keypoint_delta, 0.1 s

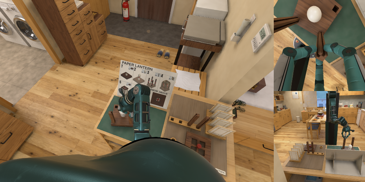R -49 745 347, 0 100 0, 100 0 -3, 19, tips 0 -16 150, 17 10 152, -15 9 152. Base. Camera 946, 0 83 56, 100 0 0

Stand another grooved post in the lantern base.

R500503500514500500485500501i496498498m504497498 B500500500
